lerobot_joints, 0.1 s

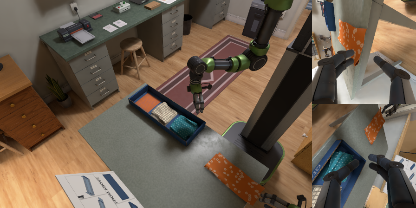R joints 27 -6 112 8 -104 -77, 457 -280 155, 46 59 -67, 41 53 74, 22, tips 0 -20 145, 12 18 147, -12 19 146. L joints 14 22 50 16 -74 -101, 572 194 11, 11 -82 -57, -8 56 -82, 45, tips 0 32 146, 12 -31 147, -12 -31 147. Torso joints 754. Base. Camera 1009 38 950, -41 -49 -77, -71 70 -7
{"right_j1.pos": 26.8, "right_j2.pos": -6.0, "right_j3.pos": 111.9, "right_j4.pos": 8.2, "right_j5.pos": -104.1, "right_j6.pos": -76.7, "right_grip.pos": 17, "right_thumb_x.pos": 0.0, "right_thumb_y.pos": -20.0, "right_thumb_z.pos": 145.4, "right_index_x.pos": 11.5, "right_index_y.pos": 18.5, "right_index_z.pos": 146.6, "right_middle_x.pos": -11.5, "right_middle_y.pos": 18.7, "right_middle_z.pos": 146.5, "left_j1.pos": 13.9, "left_j2.pos": 21.6, "left_j3.pos": 49.8, "left_j4.pos": 16.1, "left_j5.pos": -73.8, "left_j6.pos": -101.2, "left_grip.pos": 36, "left_thumb_x.pos": 0.0, "left_thumb_y.pos": 31.7, "left_thumb_z.pos": 145.7, "left_index_x.pos": 11.5, "left_index_y.pos": -30.6, "left_index_z.pos": 147.1, "left_middle_x.pos": -11.5, "left_middle_y.pos": -30.9, "left_middle_z.pos": 146.5, "t1.pos": 754.4, "forward.pos": 0.0, "left.pos": 0.0, "turn_left.pos": 0.0}

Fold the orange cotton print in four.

{"right_j1.pos": 26.8, "right_j2.pos": -6.0, "right_j3.pos": 111.9, "right_j4.pos": 8.2, "right_j5.pos": -104.1, "right_j6.pos": -76.7, "right_grip.pos": 17, "right_thumb_x.pos": 0.0, "right_thumb_y.pos": -19.9, "right_thumb_z.pos": 145.2, "right_index_x.pos": 11.5, "right_index_y.pos": 18.8, "right_index_z.pos": 146.1, "right_middle_x.pos": -11.5, "right_middle_y.pos": 18.7, "right_middle_z.pos": 146.3, "left_j1.pos": 10.6, "left_j2.pos": 22.8, "left_j3.pos": 46.1, "left_j4.pos": 15.2, "left_j5.pos": -70.6, "left_j6.pos": -99.5, "left_grip.pos": 36, "left_thumb_x.pos": 0.0, "left_thumb_y.pos": 31.8, "left_thumb_z.pos": 145.6, "left_index_x.pos": 11.5, "left_index_y.pos": -30.8, "left_index_z.pos": 147.0, "left_middle_x.pos": -11.5, "left_middle_y.pos": -31.1, "left_middle_z.pos": 146.4, "t1.pos": 754.4, "forward.pos": -0.1, "left.pos": 0.0, "turn_left.pos": 0.0}
